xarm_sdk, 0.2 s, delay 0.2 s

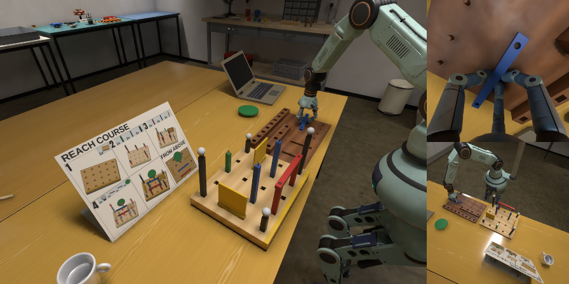R 401 -305 742, 1 0 -100, 99 12 1, 16, tips 0 -20 146, 11 9 143, -11 9 143. Base. Camera 182 848 1373, 47 -67 -58, -82 -57 -1
arm.set_servo_cartesian([401.0, -305.4, 742.4, 179.6, -0.2, 96.7])
arm.set_gripper_position(97)
arm.move_thumb(0.0, -20.2, 145.7)
arm.move_index(10.8, 9.1, 143.2)
arm.move_middle(-10.6, 9.1, 143.2)
base.move(0.0, 0.0, 0.0)

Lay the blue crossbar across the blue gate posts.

arm.set_servo_cartesian([400.8, -298.8, 772.9, 179.6, -0.2, 96.7])
arm.set_gripper_position(0)
arm.move_thumb(0.0, -7.7, 140.3)
arm.move_index(2.8, 1.8, 138.9)
arm.move_middle(-3.1, 1.9, 138.7)
base.move(0.0, 0.1, 0.0)
